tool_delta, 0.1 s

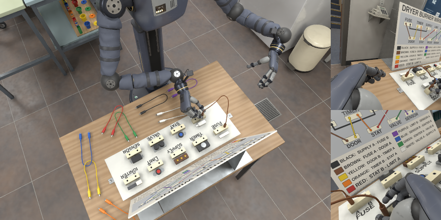R 130 1083 539, 78 51 -36, -37 -8 -93, 12, tips 15 28 125, 15 65 126, 6 43 74, -10 40 66, -21 39 60. L 380 991 690, -76 59 -27, -27 9 96, 96, tips 15 12 123, 21 -106 124, 4 -106 125, -13 -107 122, -28 -104 102. Camera 1131, -4 89 46, 100 4 0

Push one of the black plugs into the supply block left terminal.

R508501484500500500498t500502500i500500500m500500500r500501500l500500500 L500500500
